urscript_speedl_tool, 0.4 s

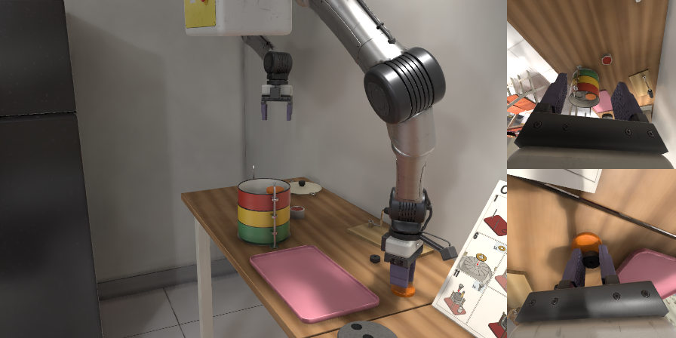R 326 524 941, 0 100 -1, -61 -1 -79, 24. L 74 258 1532, -3 99 -14, 98 0 -22, 70. Base. Camera 562, 0 27 96, 100 1 0

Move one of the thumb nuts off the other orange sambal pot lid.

speedl(in_tool([0.059, 0.084, 0.004, 0.00, 0.00, 0.00]), a=5) # right
rq_move(254) # right
speedl(in_tool([0.000, 0.000, 0.000, 0.00, 0.00, 0.00]), a=5) # left
rq_move(66) # left
set_base([0.000, 0.000, 0.000])
